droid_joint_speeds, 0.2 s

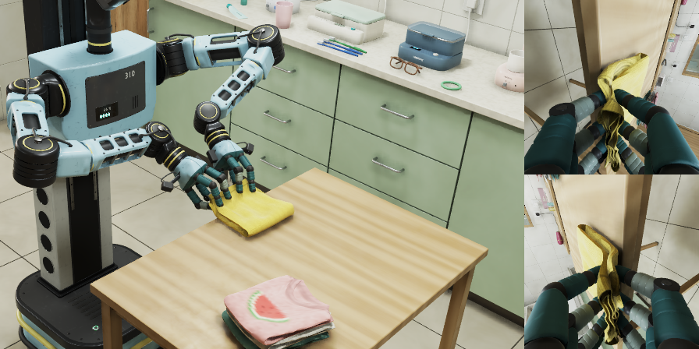R joints 87 36 -97 124 23 -73 -85, 530 -28 825, 84 21 -50, -52 1 -86, 2, tips 18 -11 128, 19 7 127, -19 8 127, -19 -9 128. L joints 110 37 -119 127 -153 62 109, 530 52 825, 83 -23 -51, 52 -1 85, 1, tips 19 8 132, 19 -9 132, -19 -9 128, -19 8 128. Torso joints 500. Base. Camera 1565 -1154 1766, -55 68 -49, 75 66 7

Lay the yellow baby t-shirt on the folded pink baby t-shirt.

[0.09, 0.04, 0.12, -0.07, 0.37, 0.09, -0.15, 1.00, 0.000, 0.000, 0.000, 0.000, 0.000, 0.000, 0.000, 0.000, 0.000, 0.000, 0.000, 0.000, 0.14, 0.01, 0.08, -0.12, 0.46, -0.15, -0.25, 1.00, 0.000, 0.000, 0.000, 0.000, 0.000, 0.000, 0.000, 0.000, 0.000, 0.000, 0.000, 0.000, 0.000, 0.000, 0.000, 0.00]
